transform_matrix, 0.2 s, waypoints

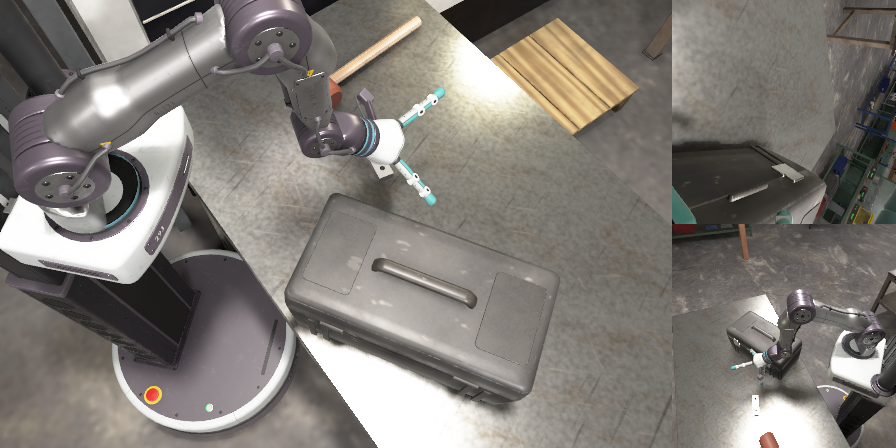R 488 250 964, 67 39 -63, 74 -23 64, 119, tips 0 -101 99, 87 50 100, -87 50 100. Camera 463 -271 1767, -10 40 -91, 98 20 -1
matrix: -0.099 0.735 0.671 0.488 0.892 -0.233 0.388 0.250 0.441 0.637 -0.633 0.964; gripper: 0.119; thumb: 0.000 -0.101 0.099; index: 0.087 0.050 0.100; middle: -0.087 0.050 0.100

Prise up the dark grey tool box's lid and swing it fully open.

matrix: -0.071 0.787 0.612 0.487 0.913 -0.196 0.359 0.255 0.403 0.585 -0.704 0.889; thumb: 0.000 -0.102 0.099; index: 0.088 0.051 0.099; middle: -0.088 0.051 0.099
